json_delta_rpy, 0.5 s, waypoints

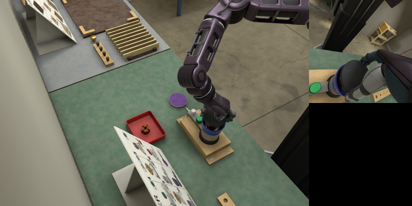R 447 -189 164, 1 0 -100, -76 65 -1, 71, tips 13 -3 105, 20 80 106, 5 80 105, -8 36 47, -18 35 43. Base. Camera 871 156 861, -31 -55 -78, -87 49 0

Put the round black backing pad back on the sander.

{"arm": {"position": {"x": 0.0, "y": 0.0, "z": -14.5}, "rotation": {"roll": -0.2, "pitch": 0.0, "yaw": -0.4}, "grip": 0.70, "thumb": {"thumb_x": 0.9, "thumb_y": 22.7, "thumb_z": 1.4}, "index": {"index_x": -1.0, "index_y": -11.4, "index_z": 1.0}, "middle": {"middle_x": 0.2, "middle_y": -11.8, "middle_z": -0.8}, "ring": {"ring_x": -0.1, "ring_y": -0.7, "ring_z": -0.3}, "little": {"little_x": 0.2, "little_y": 0.0, "little_z": 0.0}}, "base": {"forward": 0.1, "left": -0.1, "turn_left": 0.0}}
